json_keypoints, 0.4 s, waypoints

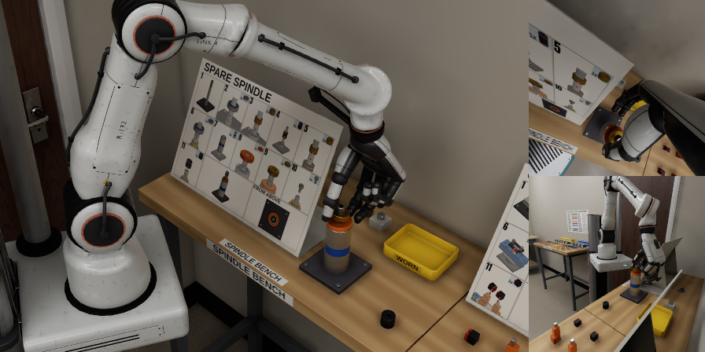R 537 13 134, -43 -19 -88, 81 35 -47, 75, tips 18 13 177, 34 109 178, 9 109 178, -14 57 94, -30 56 84. Base. Camera 24 -1036 1078, 25 76 -60, 95 -31 1
{"arm": {"points": [589.1, 35.7, 239.9, 498.3, -3.3, 156.8, 575.5, 29.9, 111.6], "thumb": [17.6, 12.5, 176.9], "index": [34.0, 109.2, 178.2], "middle": [9.2, 109.3, 177.7], "ring": [-13.8, 56.9, 93.8], "little": [-30.3, 55.6, 84.4]}, "base": [0.0, 0.0, 0.000]}

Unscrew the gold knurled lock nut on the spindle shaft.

{"arm": {"points": [580.4, 17.1, 240.9, 495.4, -20.2, 154.7, 560.6, 8.5, 116.1], "thumb": [17.0, 26.5, 175.7], "ring": [-13.8, 56.9, 93.6], "little": [-30.1, 55.3, 84.1]}, "base": [0.0, 0.2, 0.000]}
